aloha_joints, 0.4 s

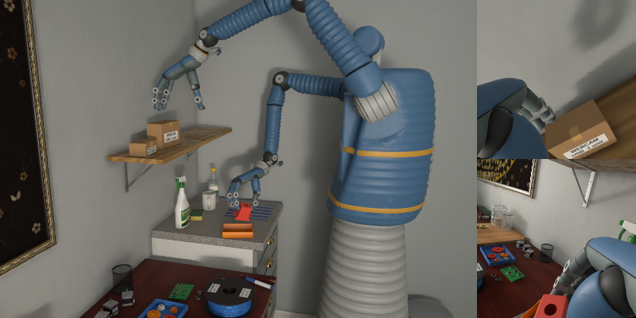R joints 102 13 13 104 -58 41 15, 594 -65 997, -4 42 -91, 80 55 22, 52, tips 27 36 198, 37 114 200, 7 114 200, -22 109 194. L joints 149 -5 9 80 -13 -32 19, 825 144 1512, 0 0 -100, -100 0 0, 154, tips 26 17 196, 37 -167 198, 7 -168 200, -22 -169 194. Torso joints 556. Camera 128 1709 1637, 26 -94 -21, -96 -27 0
[2.603, -0.085, 0.164, 1.401, -0.230, -0.563, 0.335, 1.00, 0.026, 0.017, 0.196, 0.037, -0.167, 0.198, 0.007, -0.168, 0.200, -0.022, -0.169, 0.194, 1.789, 0.227, 0.223, 1.817, -1.007, 0.721, 0.254, 0.34, 0.027, 0.036, 0.198, 0.037, 0.114, 0.200, 0.007, 0.114, 0.200, -0.022, 0.109, 0.194, 0.556]

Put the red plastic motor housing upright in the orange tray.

[2.602, -0.085, 0.164, 1.400, -0.230, -0.564, 0.335, 1.00, 0.026, 0.017, 0.196, 0.037, -0.167, 0.198, 0.007, -0.168, 0.200, -0.022, -0.169, 0.194, 1.740, 0.252, 0.306, 1.755, -1.006, 0.636, 0.470, 0.24, 0.028, 0.047, 0.196, 0.037, 0.107, 0.199, 0.007, 0.110, 0.199, -0.022, 0.109, 0.194, 0.556]
